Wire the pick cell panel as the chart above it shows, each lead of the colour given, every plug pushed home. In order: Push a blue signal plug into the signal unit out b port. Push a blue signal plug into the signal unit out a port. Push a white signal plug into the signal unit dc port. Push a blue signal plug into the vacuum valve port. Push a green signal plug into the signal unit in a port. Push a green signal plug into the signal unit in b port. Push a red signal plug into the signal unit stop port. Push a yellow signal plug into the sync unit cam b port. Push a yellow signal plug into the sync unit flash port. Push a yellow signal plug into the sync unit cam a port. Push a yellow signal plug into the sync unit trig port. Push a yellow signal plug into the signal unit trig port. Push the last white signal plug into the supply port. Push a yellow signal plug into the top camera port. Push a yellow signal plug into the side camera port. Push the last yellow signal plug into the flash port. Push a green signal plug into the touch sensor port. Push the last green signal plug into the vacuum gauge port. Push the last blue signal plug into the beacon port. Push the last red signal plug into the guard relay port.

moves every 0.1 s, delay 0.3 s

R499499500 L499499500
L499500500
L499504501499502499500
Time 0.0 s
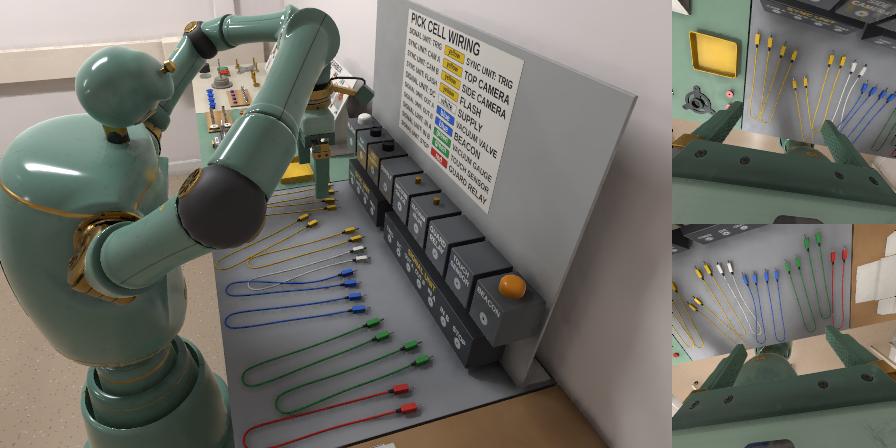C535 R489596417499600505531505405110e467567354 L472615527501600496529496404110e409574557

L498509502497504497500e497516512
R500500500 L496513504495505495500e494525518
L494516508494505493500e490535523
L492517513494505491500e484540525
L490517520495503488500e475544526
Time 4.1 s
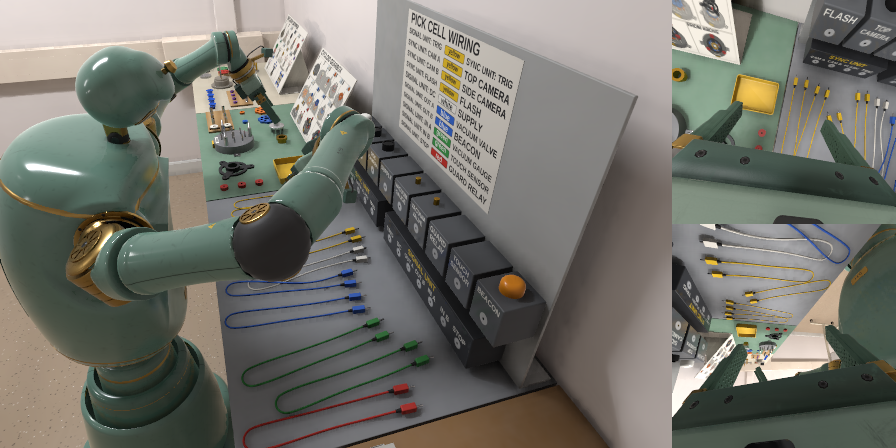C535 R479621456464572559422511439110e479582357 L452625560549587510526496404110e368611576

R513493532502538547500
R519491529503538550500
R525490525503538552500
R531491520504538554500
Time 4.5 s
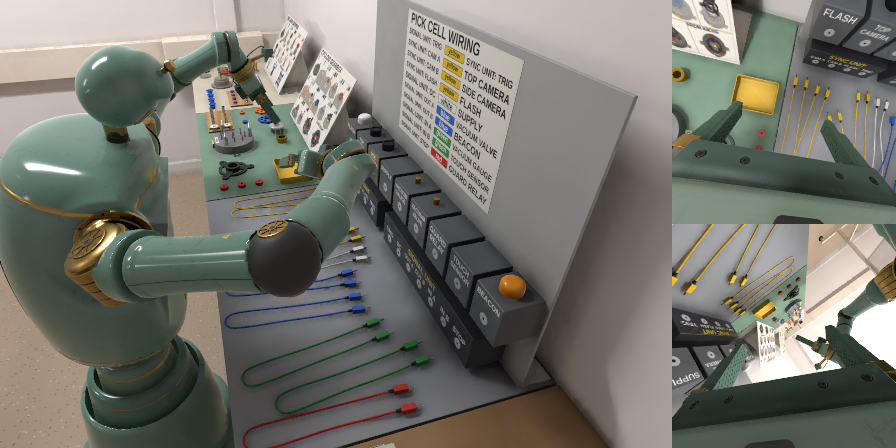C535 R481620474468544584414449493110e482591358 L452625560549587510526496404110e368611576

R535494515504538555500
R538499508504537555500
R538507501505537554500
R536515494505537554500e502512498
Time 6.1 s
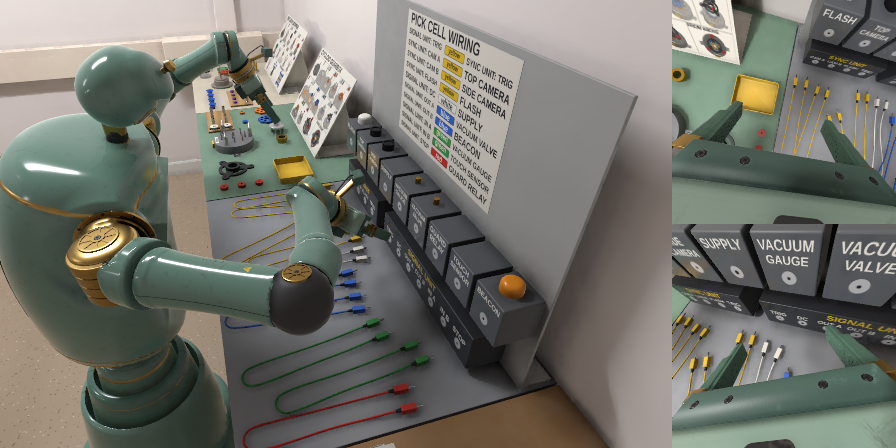C535 R516652457551567554571503429110e486607359 L452625560549587510526496404110e368611576

R490509475494518509500e501501502
R490507478495515506500e501502502
R492505481495513505500e501501501
R494503484496511504500e500501502
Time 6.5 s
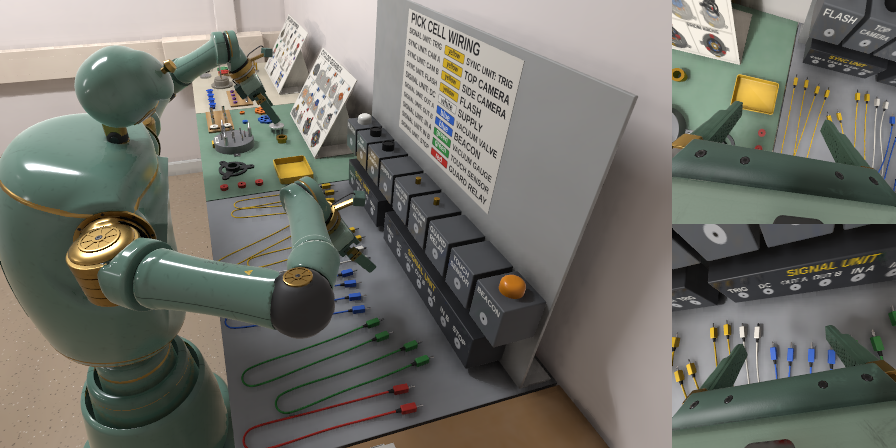C535 R511660445550581532544509411110e486609359 L452625560549587510526497404110e368611576

R495501487497508502500e500500501
R495501490497506501500e500500501
R497501493498504501500e500500501
R499499497499502501500e500499501
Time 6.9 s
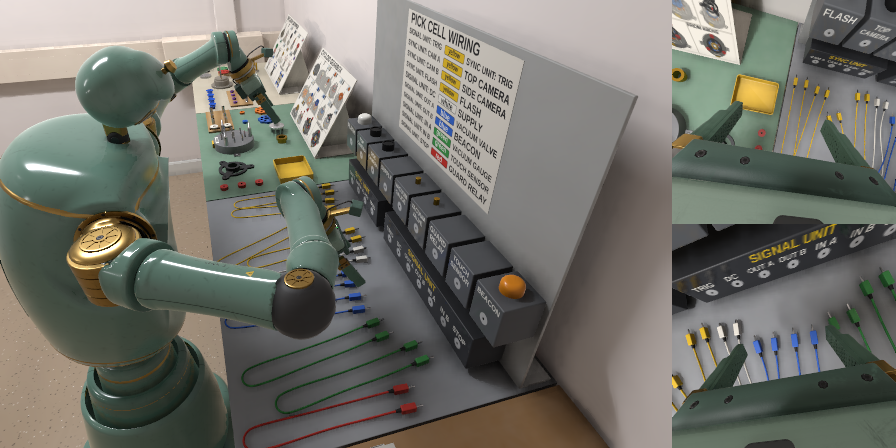C535 R508662437549585519526506404110e486610359 L452625560549587510526496404110e368611576

hold
hold
hold
hold
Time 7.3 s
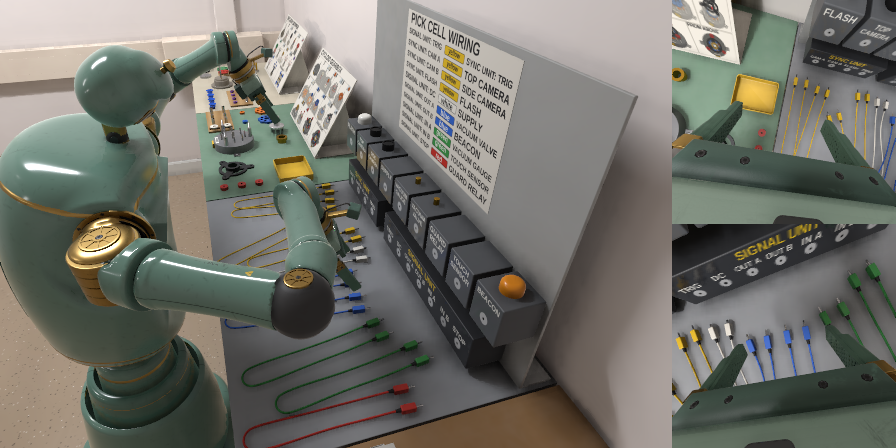C535 R507662434548586514522504402110e486610359 L452625560549587510526496404110e367611576

hold
R501506500500500500460
R502514500500500500460
R504524500500500500460
R505530501500499500500
R504531501
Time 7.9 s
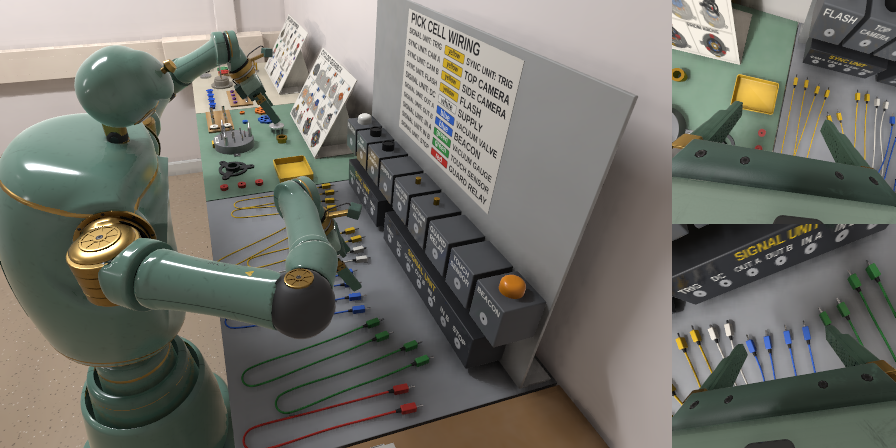C535 R507663435548586514522504402110e486610359 L452625560549587510526496404110e368611576

R502528501500499499460
R501524500500500499460
R500519500501500500474
R500512499
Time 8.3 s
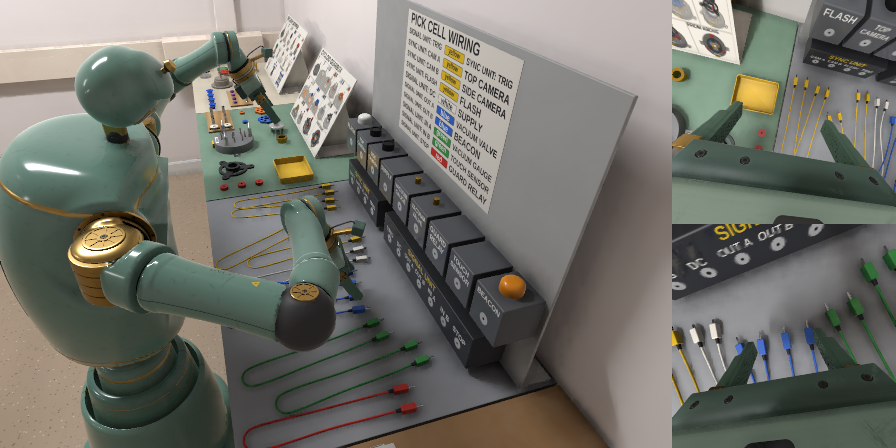C535 R509675435548587514522504403070e486618360 L452625560549587510526496404110e368611576

R500505499
hold
hold
R499499500500500500471
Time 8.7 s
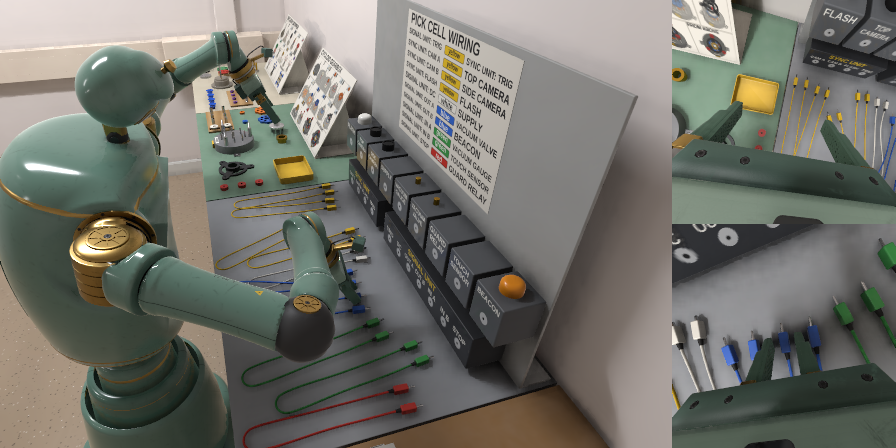C535 R509683435548586515522504403029e486624360 L452625560549587510526496404110e368611576

hold
hold
hold
hold
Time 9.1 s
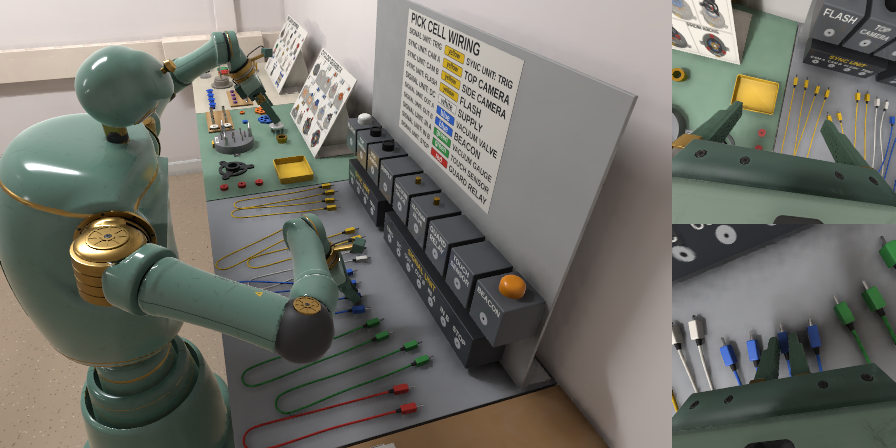C535 R509684435548586515522504403012e486624360 L452625560549587510526496404110e368611576

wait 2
R500493500
R502487500
R512482499500498500500
R525482497500497500500
R538486496500495500500
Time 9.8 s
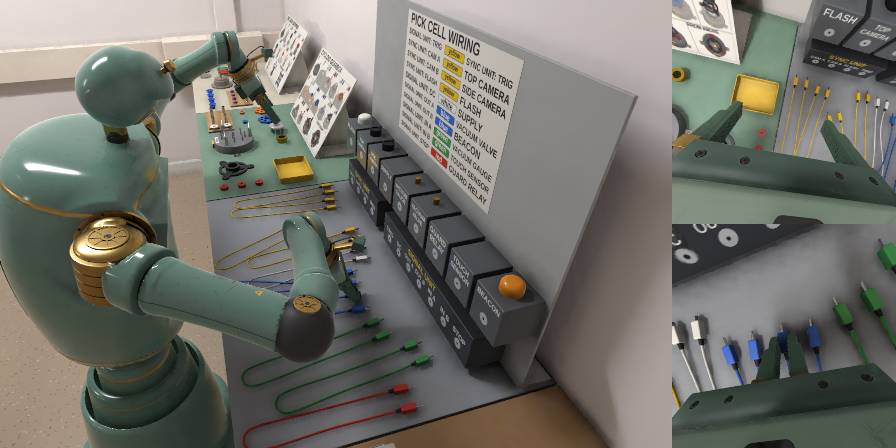C535 R510682435548586515523504403012e486623360 L452625560549587510526496404110e368611576

R544493496500494500500
R541496498500494499500
R533497499500495499500
R524498501
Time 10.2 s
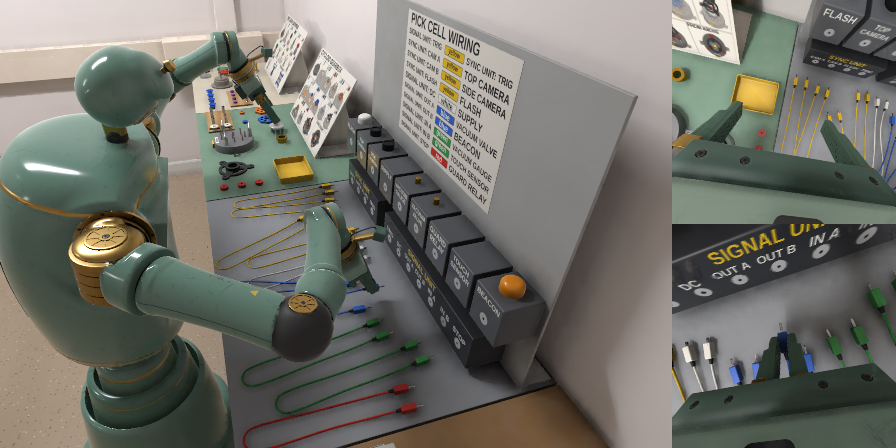C535 R522676434547587517528504404012e485620358 L452625560549587510526496404110e367611576

R516499502
R508499502
hold
hold
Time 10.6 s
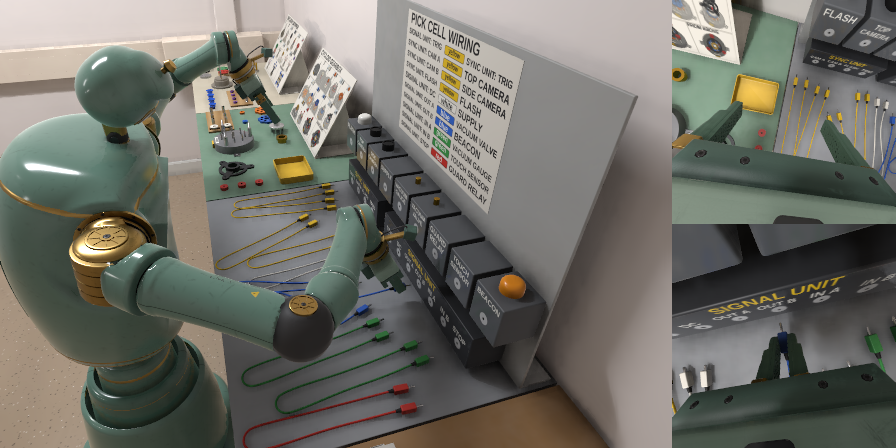C535 R535675434546587519533504406012e486621358 L452625560549587510526497404110e368611576

hold
R504500500
R507500501
R508500502
R508500502
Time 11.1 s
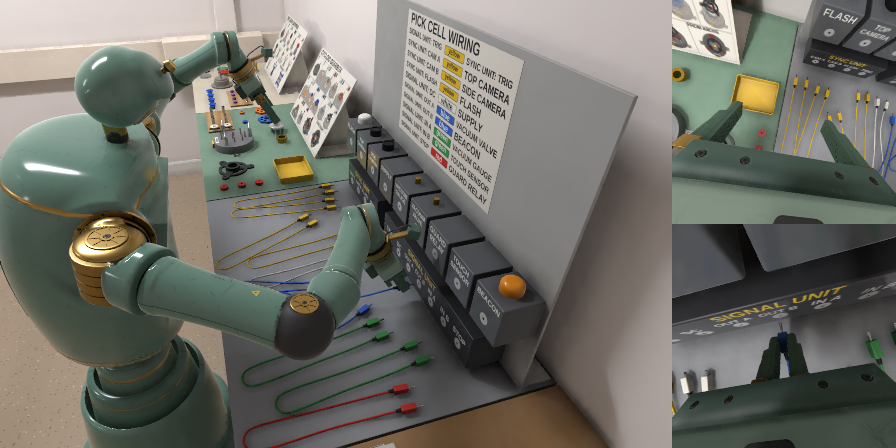C535 R536675434546586520533504406012e486621359 L452625560549587510526496404110e368611576

R510500502
R513500504
R511500503
R509500502
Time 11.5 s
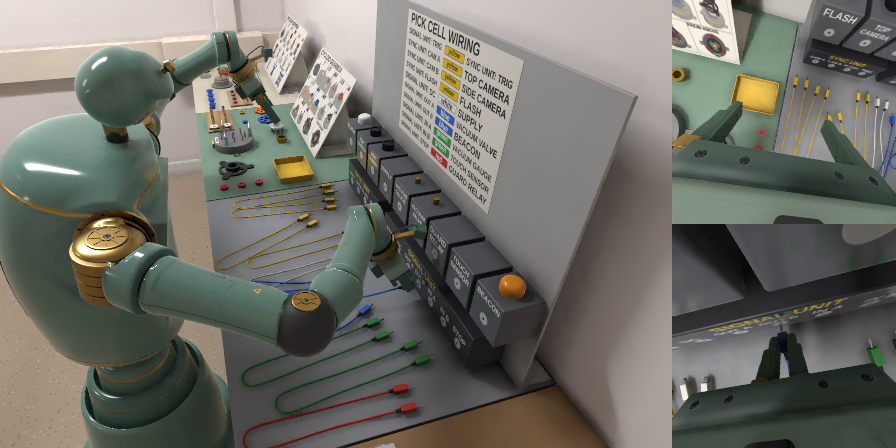C535 R539675435546587519533503406012e486622361 L452625560549587510526497404110e368611576

R503500501
R500500499
R499500499
hold
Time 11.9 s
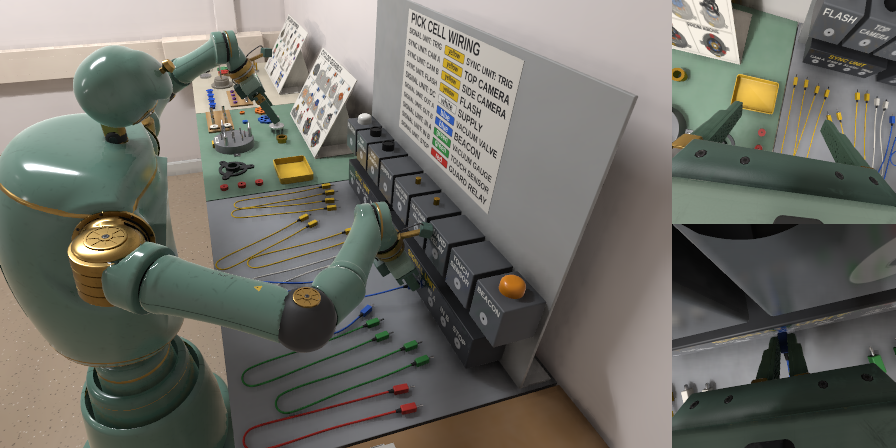C535 R542675436545587519533504406012e487622363 L452625560549587510526497404110e368611576

R499500500
hold
hold
hold
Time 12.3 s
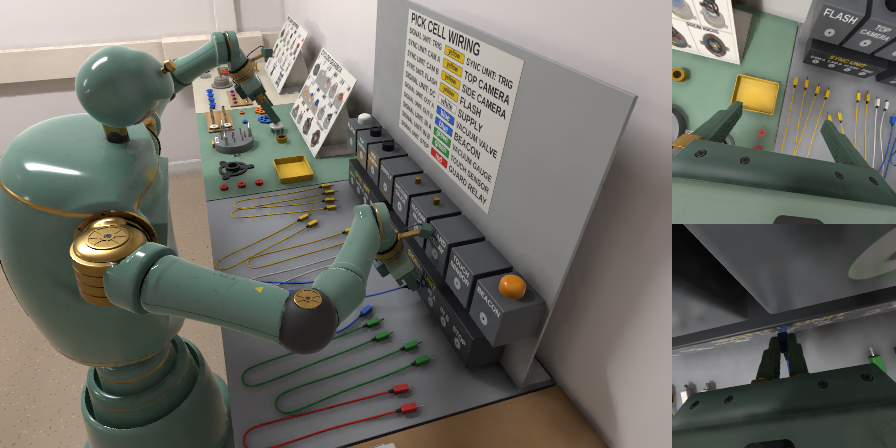C535 R542675436547586520533504406012e487622362 L452625560549587510526496404110e367611576

R499500500500500501515
R499500500500500501510
hold
hold
R498496499
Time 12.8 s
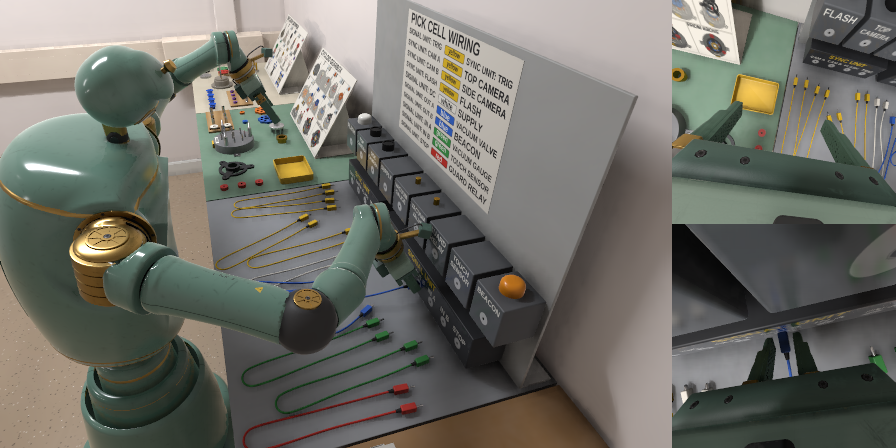C535 R542675436546587520533504406027e487622362 L452625560549587510526496404110e368611576

R495490498
R487484500500499500500
R476480504500498500500e500486495
R466484512500497500500e501486499
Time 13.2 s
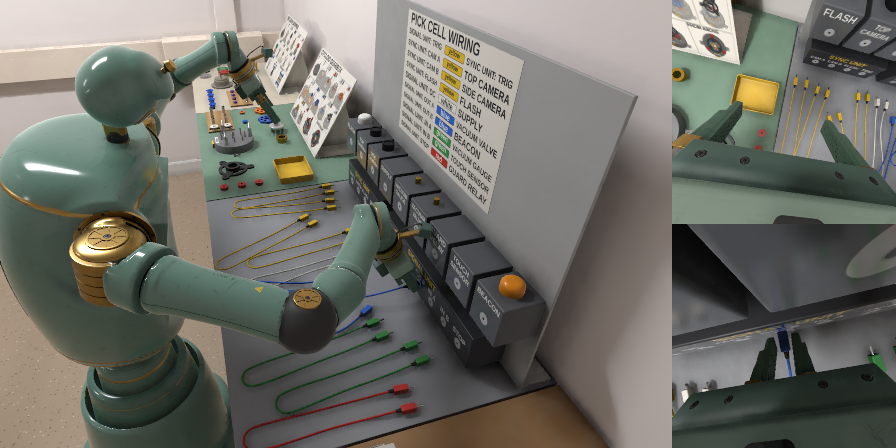C535 R541674435546587519533504406022e487622362 L452625560549587510526496404110e368611576

R458491520500495500500
R453497526500494500500
R451499528500493500500
R454503528500494500500
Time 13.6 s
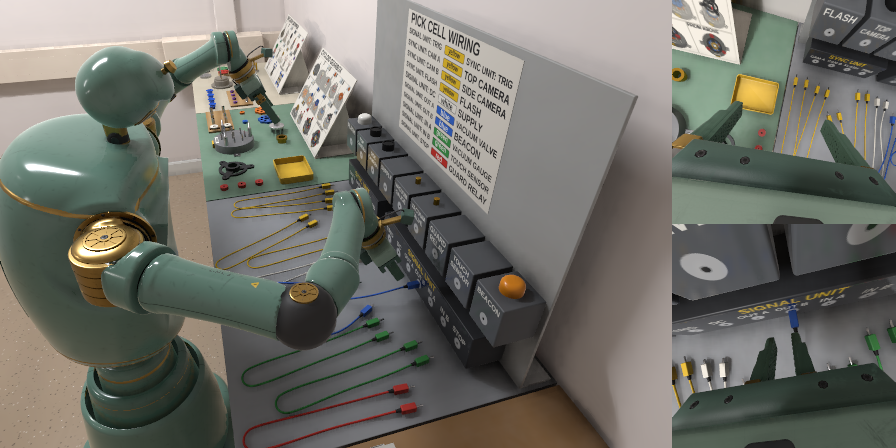C535 R528667440545586522538504407022e487616361 L452625560549587510526497404110e368611576

R461508526500495500500
R473512520
R485514513
R495511507
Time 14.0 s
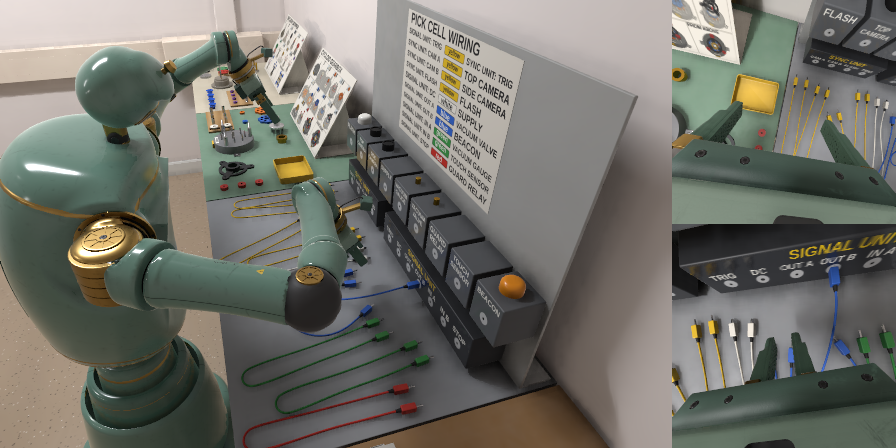C535 R509669452544586526545504411022e489616369 L452625560549587510526497404110e368611576

hold
hold
hold
hold
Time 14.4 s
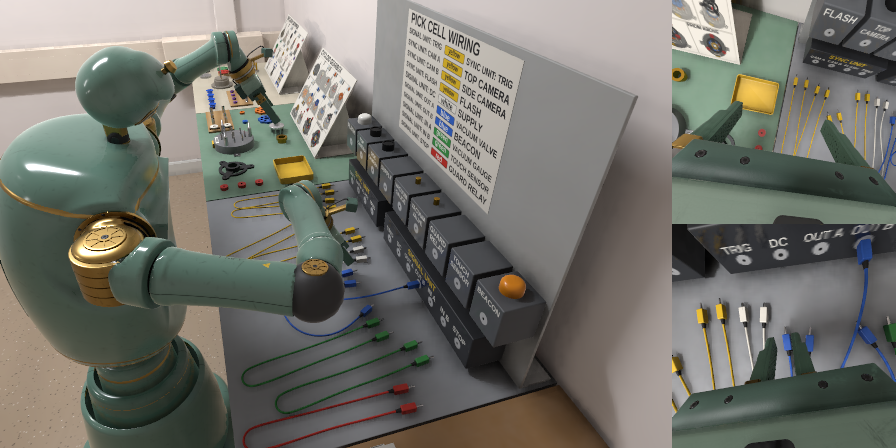C535 R505673456543586526546504411022e489618374 L452625560549587510526497404110e368611576

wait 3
R500503499500501500507
R500508499500502500500
R500515499500503500500
R499519499500503500500
R499518499500502500500
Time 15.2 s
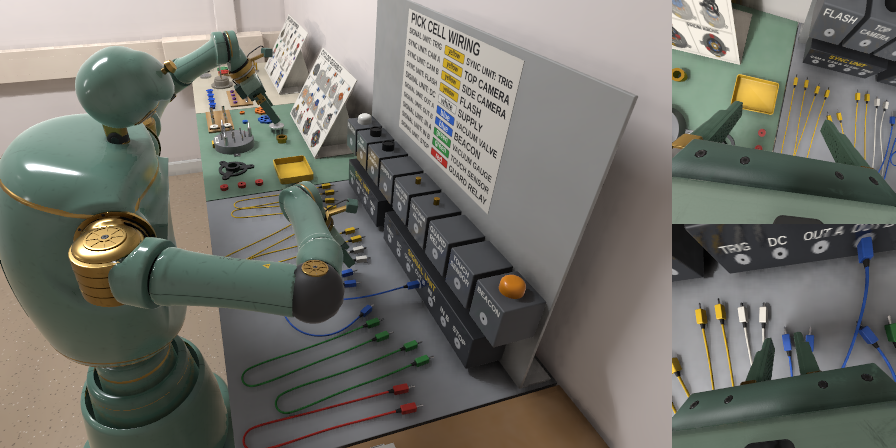C535 R505674455543586526545504411029e489619374 L452625560549587510526496404110e368611576

R500515500
R500509500
R499504499
R499501499
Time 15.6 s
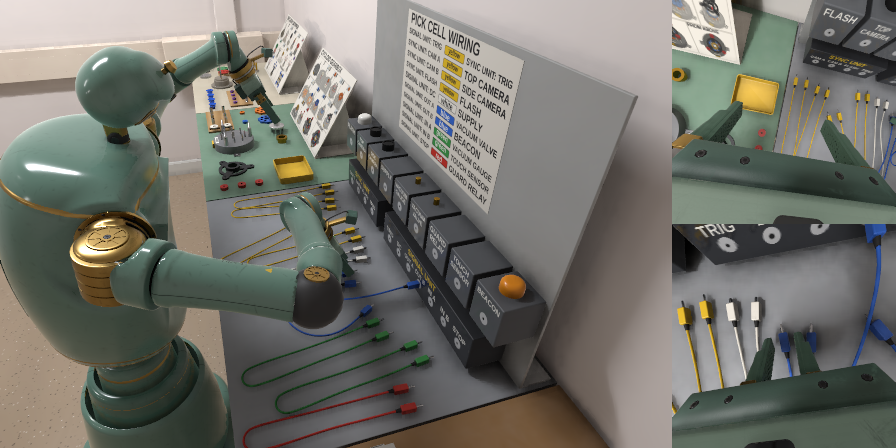C535 R505681455544586524542504409029e489623375 L452625560549587510526496404110e368611576

hold
hold
R499500500500500500471
hold
hold
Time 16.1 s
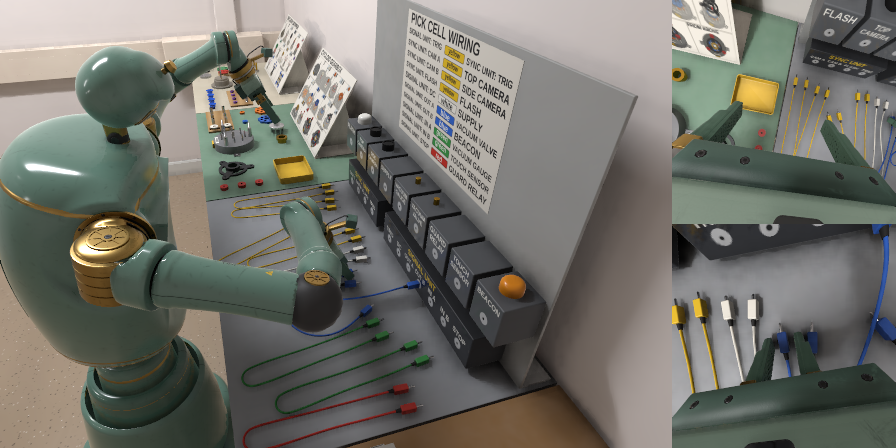C535 R505683455544586524542504409029e489625375 L452625560549587510526496404110e368611576

hold
hold
hold
R500493500
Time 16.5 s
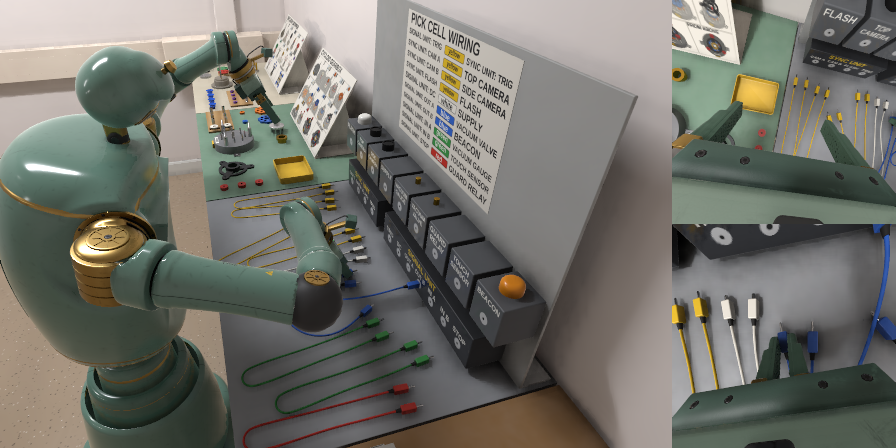C535 R505683455544586524542504409012e489625375 L452625560549587510526496404110e368611576

R502487499
R512482495500502500500
R525481491500503500500
R538485488500504500500
R545492485500505500500
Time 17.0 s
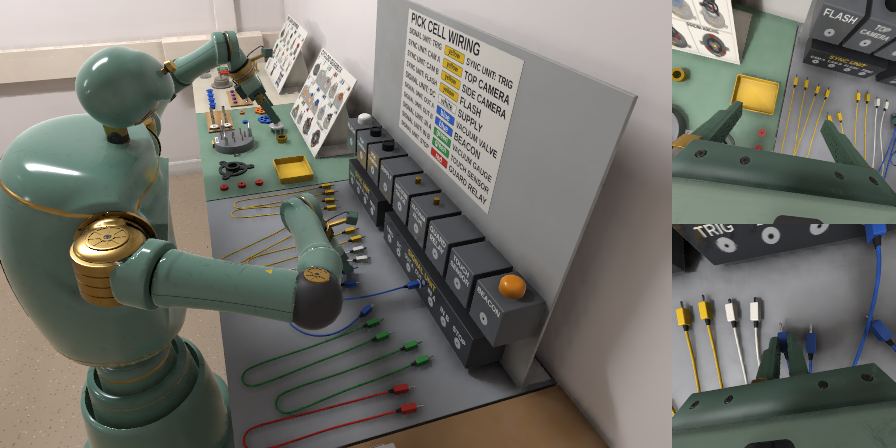C535 R507679454545586524541504409012e489622374 L452625560549587510526496404110e368611576

R541496487500505499500
R533497490500504499500
R524497495
R516498499
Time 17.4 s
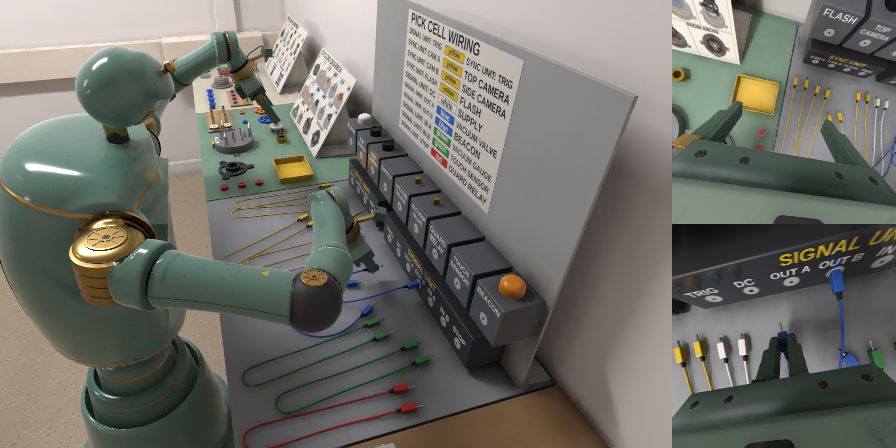C535 R524675449546587520535504406012e489620370 L452625560549587510526497404110e368611576

R508500501
hold
hold
hold
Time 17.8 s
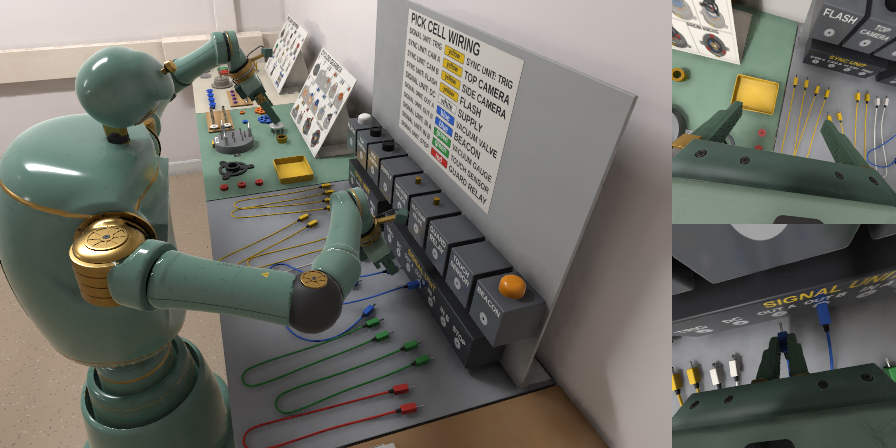C535 R532674448546586520533504406012e489621370 L452625560549587510526497404110e368611576

R503499501
R507499501
R508499502
R508500503
R510499503
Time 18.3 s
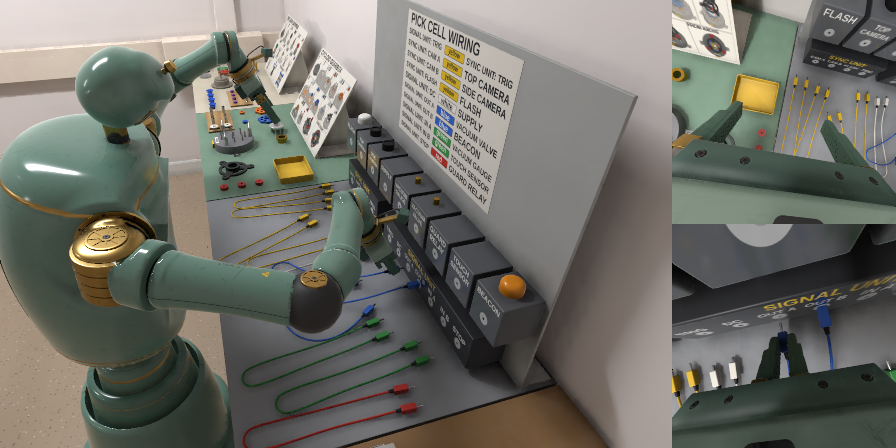C535 R533674448546586520533504406012e489621371 L452625560549587510526496404110e368611576

R512499504
R511499503
R509500502
R503500501
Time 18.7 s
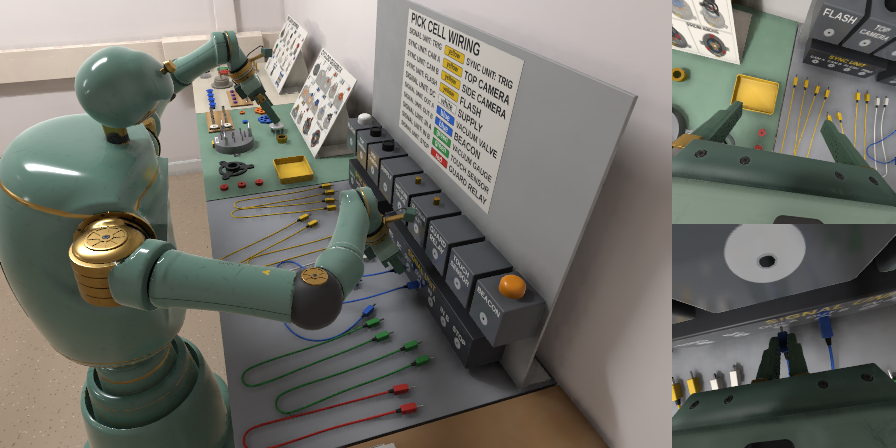C535 R536674449546587520533504406012e489621374 L452625560549587510526497404110e368611576

R500500499
R499500499
hold
hold
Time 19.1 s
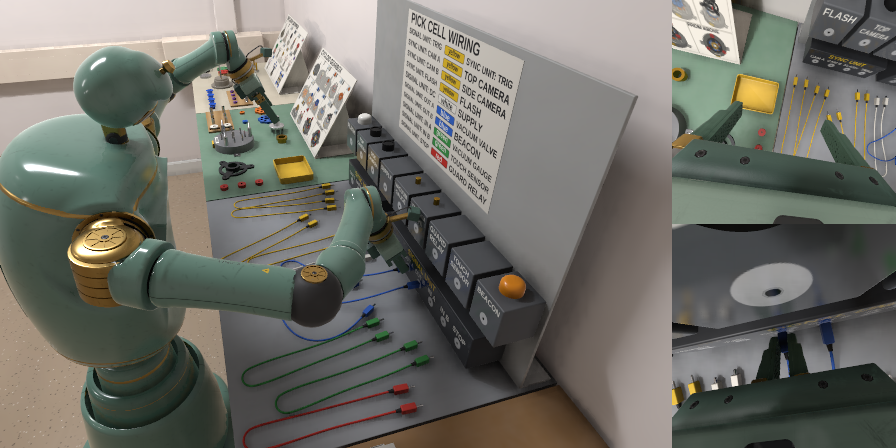C535 R538674450546587519533504406012e489621374 L452625560549587510526497404110e368611576

R499500500500500500514
R499500500500500500510
hold
hold
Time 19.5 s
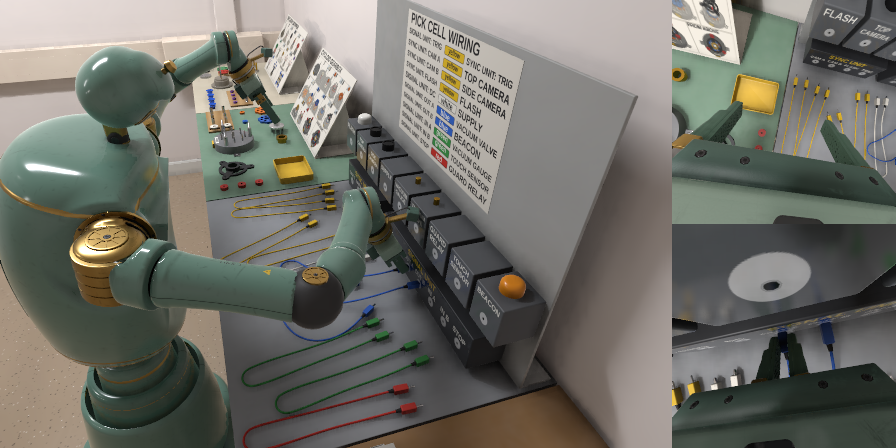C535 R538674450547586520533504406012e489622373 L452625560549587510526496404110e368611576

R498496499
R495490498
R489484501500501500500e501487499
R479481508
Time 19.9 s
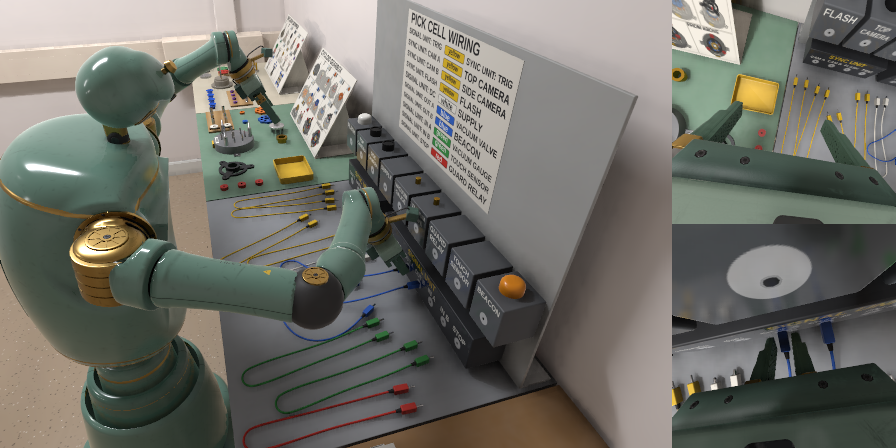C535 R537675449546586520533504406022e489622373 L452625560549587510526496404110e368611576

R470484519500503500500
R464492530500505500500
R463501535500505500500
R467508534500504500500
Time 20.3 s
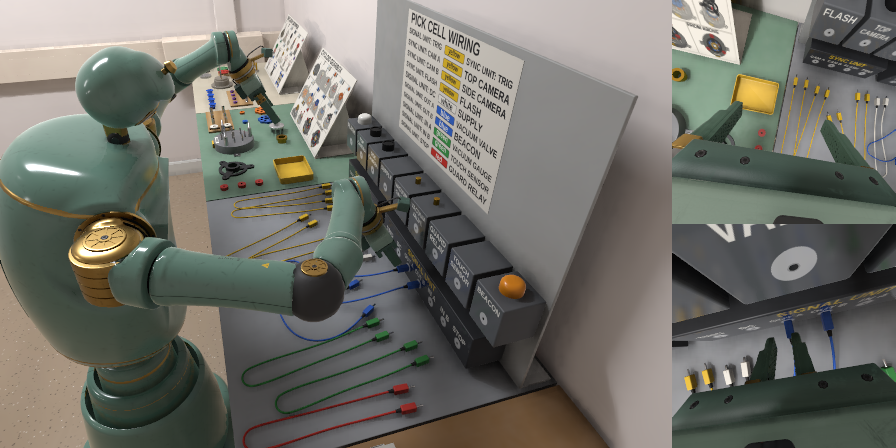C535 R529667453547586519531504405022e490616375 L452625560549587510526497404110e368611576

R477512525
R488513515500501501500
R496510507
R499505502
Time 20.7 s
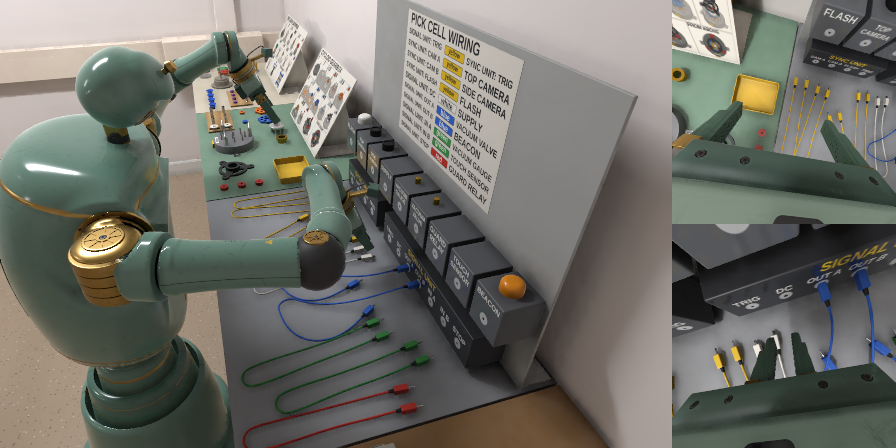C535 R516670466548586516526504403022e490615389 L452625560549587510526497404110e368611576

hold
hold
R499499500
R500502501500499500507
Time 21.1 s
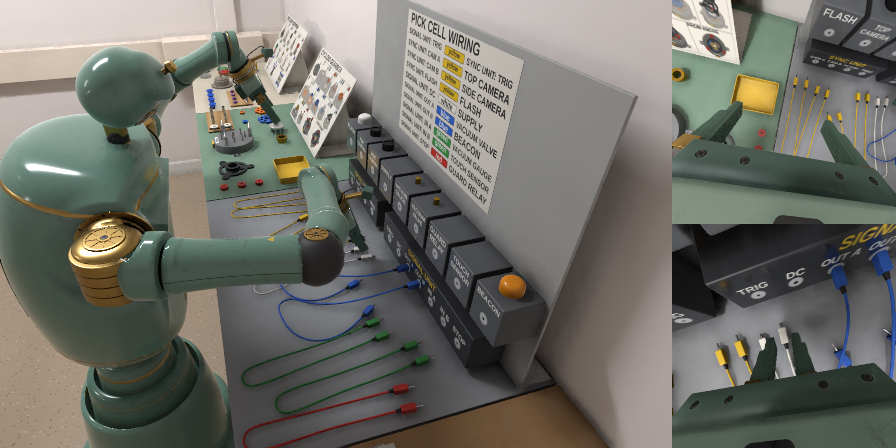C535 R515673468548586516525504403022e489617392 L452625560549587510526496404110e368611576

R502506501
R505511502500498500500
R507516503500496499500
R506518503500496499500
R504517501500498500500
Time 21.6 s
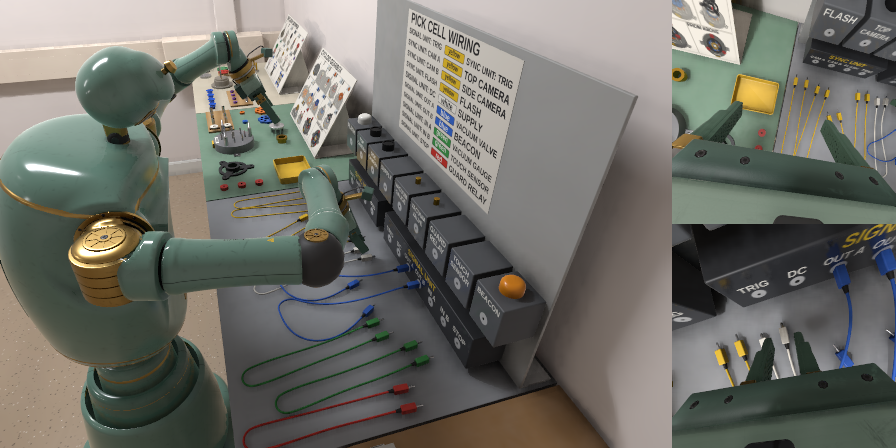C535 R515674468547587516526504404029e489618392 L452625560549587510526496404110e368611576

R501512500
R500506500
R499502500
hold
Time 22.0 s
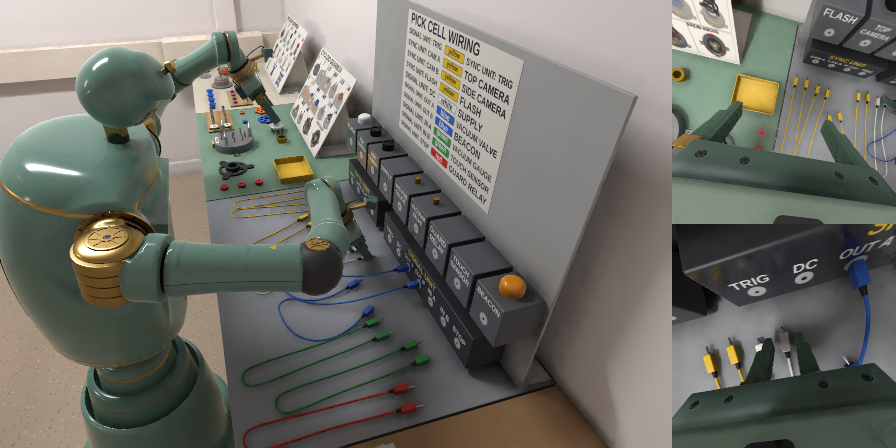C535 R518681470547586518530503405029e489623392 L452625560549587510526496404110e368611576

hold
R500499499500500500471
hold
hold
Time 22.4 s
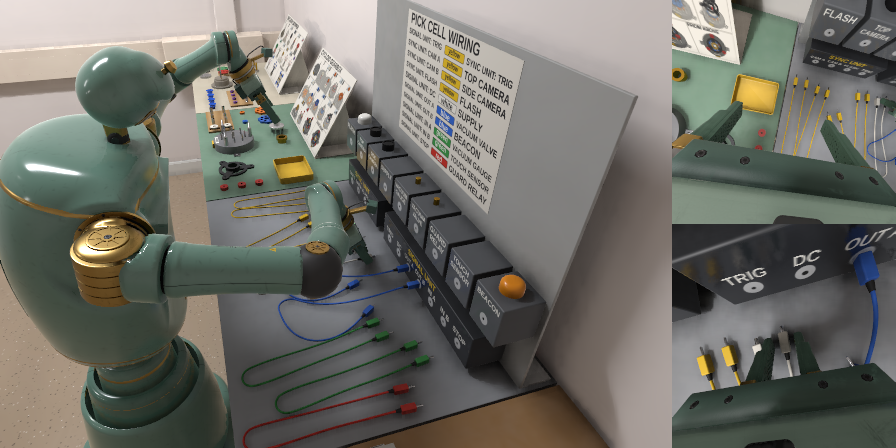C535 R518683470547586518530504405029e489624392 L452625560549587510526496404110e368611576

hold
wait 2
R499494500
R500487499
R506481493
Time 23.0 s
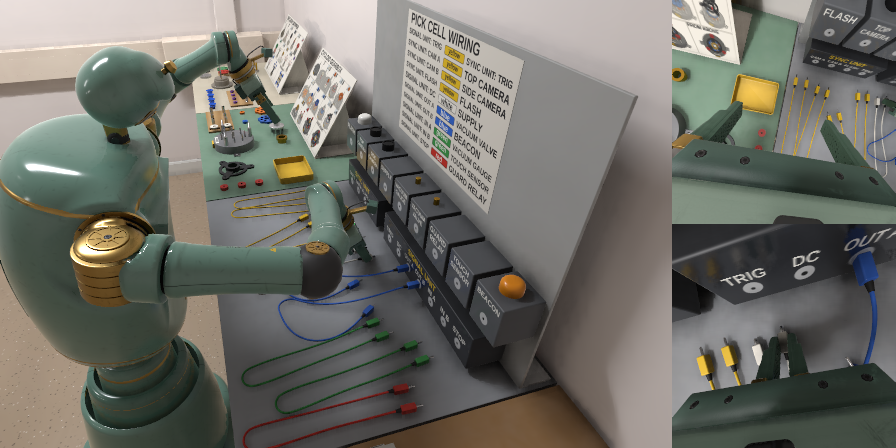C535 R518683470547586518530504405012e489624392 L452625560549587510526496404110e368611576

R513479486500499500500
R518485481500498500500
R521491481500497500500
R519497489
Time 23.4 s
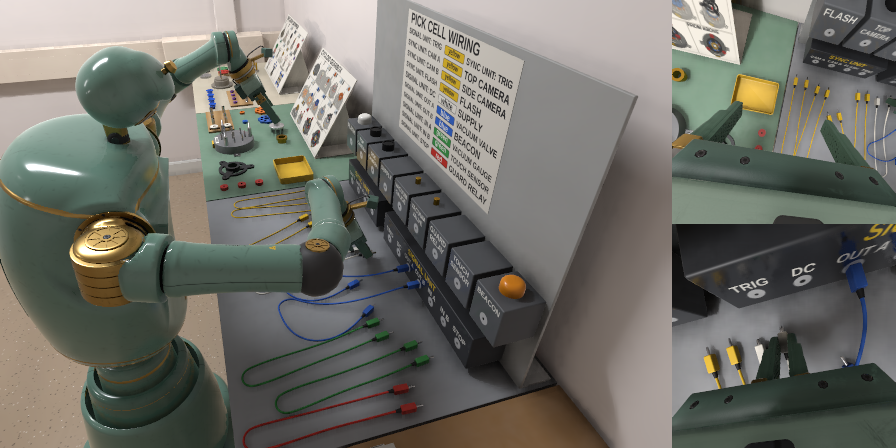C535 R519679469547586518530504405012e489622391 L452625560549587510526496404110e368611576

R514499497
R507499501
hold
hold
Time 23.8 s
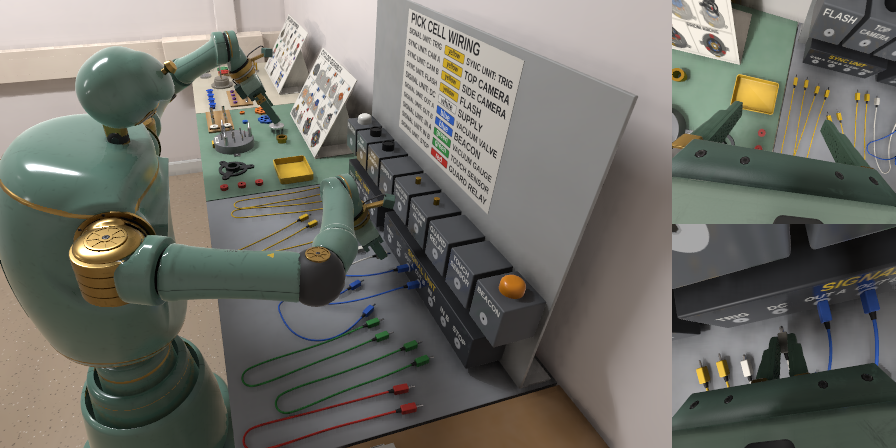C535 R527675462546587520534504406012e490620384 L452625560549587510526496404110e368611576

hold
R502501500499500505500
R504503501497500510500
R504502501498500508500
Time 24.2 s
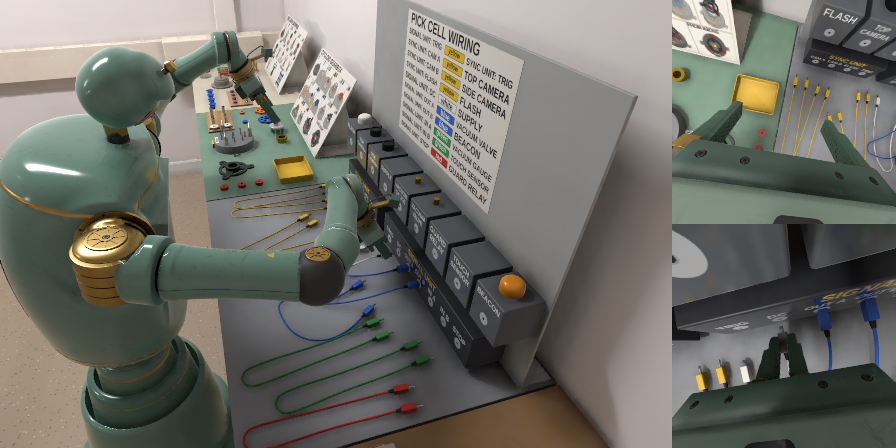C535 R529674462546586520533504406012e490620384 L452625560549587510526497404110e368611576

R504500501
R506499501
R507499502
R509500503
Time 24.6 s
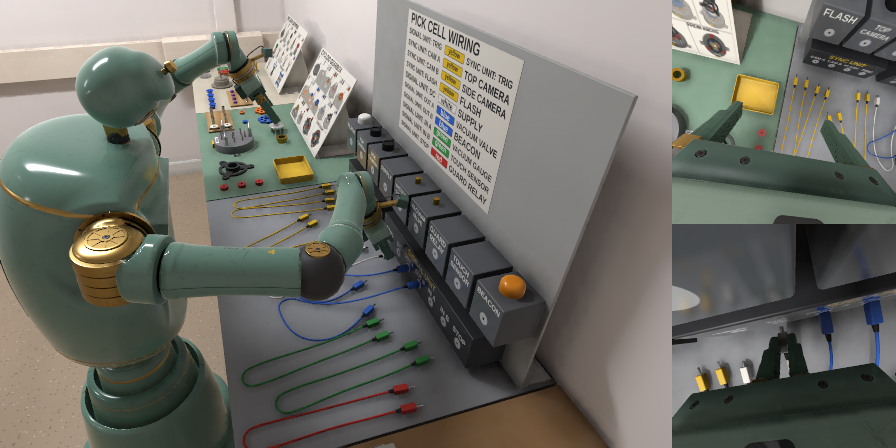C535 R530676462538591517533504406012e490620387 L452625560549587510526496404110e368611576

R512500503
R514500504
R515500504
R511500503
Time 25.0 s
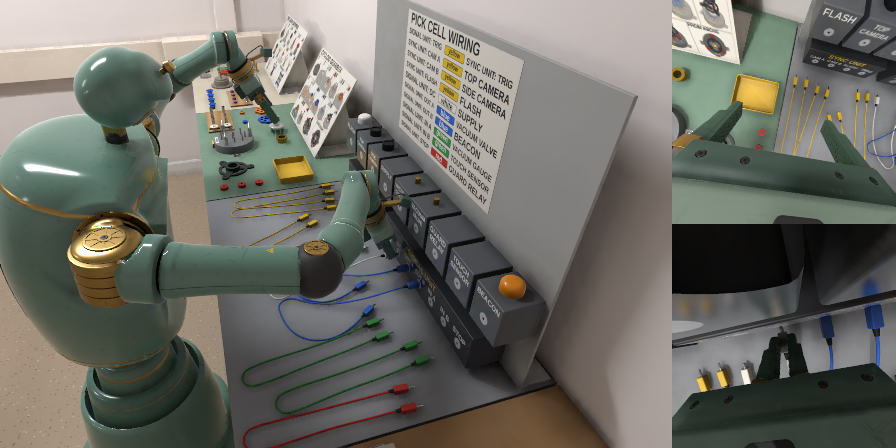C535 R531675463536592517533504406012e489620388 L452625560549587510526497404110e368611576

R507500502
R507500502
R507500502
hold
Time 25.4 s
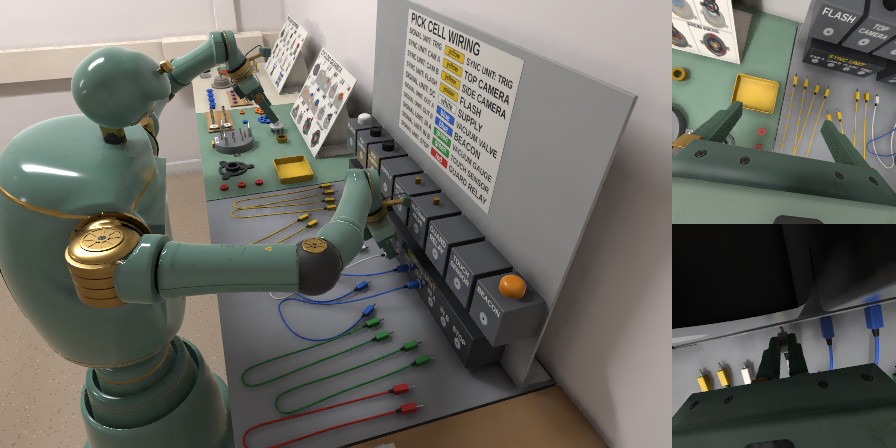C535 R531675463535592516533504406012e489620389 L452625560549587510526497404110e368611576

hold
R503500501e500497498
R499500500
R495500498
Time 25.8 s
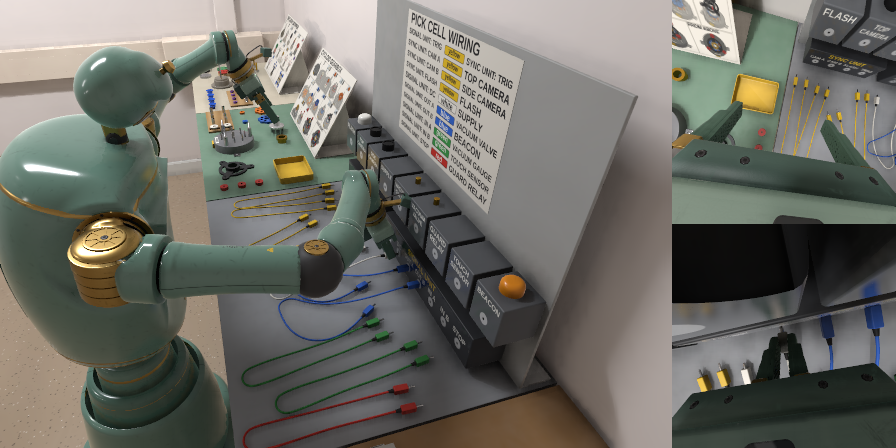C535 R531675463536592517533504406012e490620389 L452625560549587510526497404110e368611576

R492500497
hold
R497499499
hold
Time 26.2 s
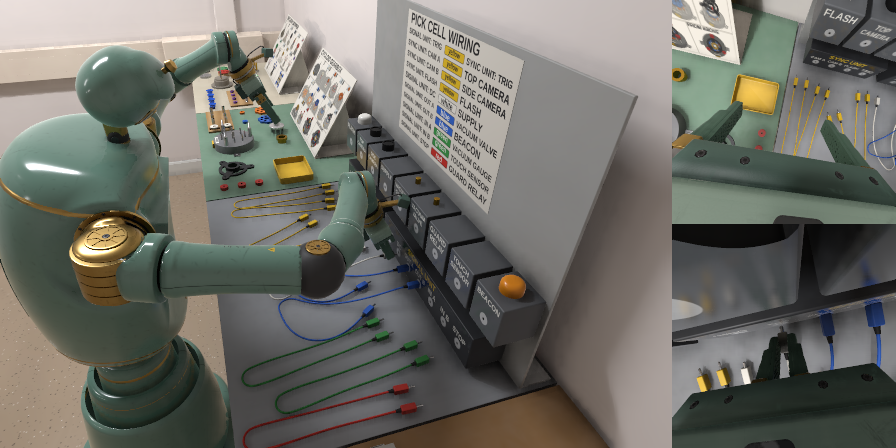C535 R530676462538591518533505406012e490619386 L452625560549587510526496404110e368611576

hold
R503499501
R507499502
R508500502
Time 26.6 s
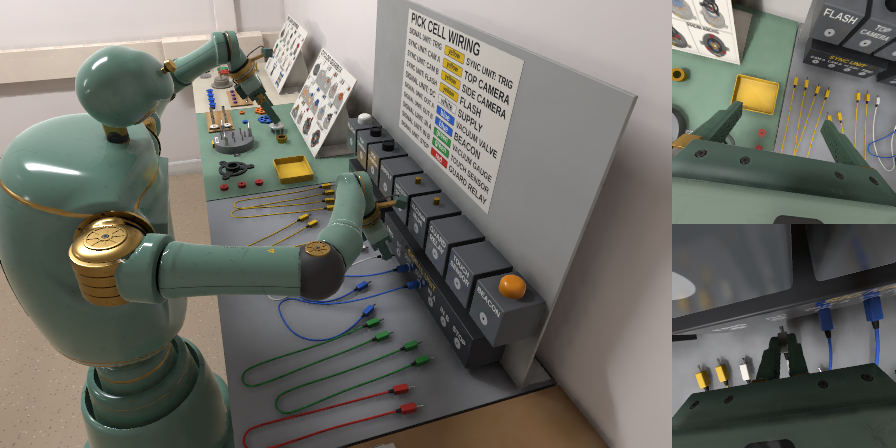C535 R529676462538591518533505406012e490619386 L452625560549587510526496404110e368611576

R508500502
R509499502
R512499503
R514499503
